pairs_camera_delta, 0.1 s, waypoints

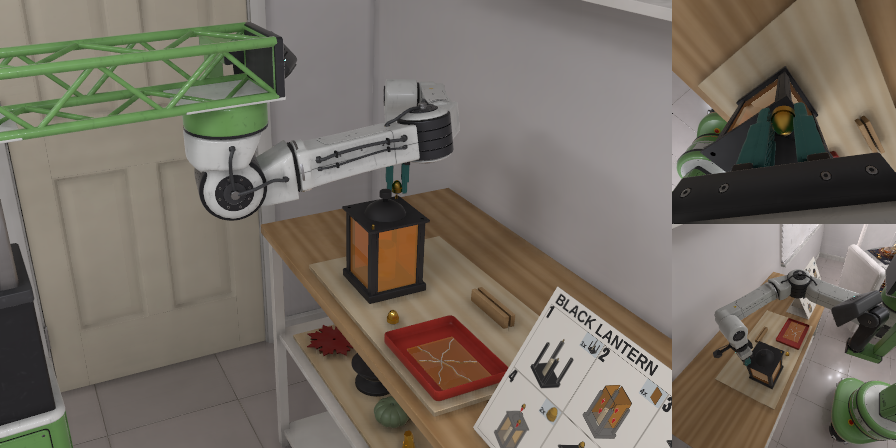R 145 -88 1822, 1 90 44, 100 0 -2, 24. Base. Camera 949, -1 -90 -44

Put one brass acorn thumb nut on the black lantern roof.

position x=+0 y=-1 z=+0 rotation rx=+0.0 ry=-1.1 rz=-0.5 grip=-24 | base forward=+0 left=+1 turn_left=+0.0
